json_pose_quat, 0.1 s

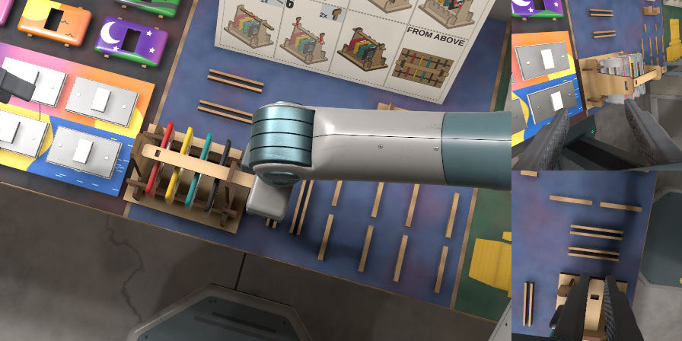R 433 19 146, 0 0 -100, -100 2 0, 19. L 452 406 210, -1 -72 -69, -1 -69 72, 70. Base. Camera 269 17 1001, 21 4 -98, 27 -96 2
{"right": {"position": [0.433, 0.019, 0.146], "rotation": [0.001, 0.700, -0.714, 0.002], "gripper": 0.019}, "left": {"position": [0.452, 0.406, 0.210], "rotation": [0.391, 0.920, -0.008, -0.004], "gripper": 0.070}, "base": [0.000, 0.000, 0.000]}

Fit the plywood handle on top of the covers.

{"right": {"position": [0.433, 0.025, 0.145], "rotation": [-0.006, 0.700, -0.714, -0.004], "gripper": 0.000}}
